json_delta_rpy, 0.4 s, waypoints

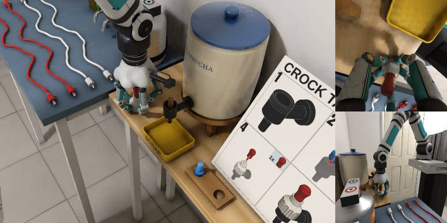R 489 197 21, 0 0 -100, -96 29 0, 35, tips 0 -26 146, 24 -8 147, 14 20 146, -15 20 145, -25 -9 146. Camera 297 -422 701, 28 61 -74, 92 -39 3

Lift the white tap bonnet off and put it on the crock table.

{"arm": {"position": {"x": 0.5, "y": 0.8, "z": 0.0}, "grip": 0.13, "thumb": {"thumb_x": 0.0, "thumb_y": 12.2, "thumb_z": -5.1}, "index": {"index_x": -17.1, "index_y": 0.7, "index_z": -7.9}, "middle": {"middle_x": -9.0, "middle_y": -8.0, "middle_z": -5.0}, "ring": {"ring_x": 8.0, "ring_y": -11.0, "ring_z": -5.0}, "little": {"little_x": 20.6, "little_y": 0.6, "little_z": -10.4}}}
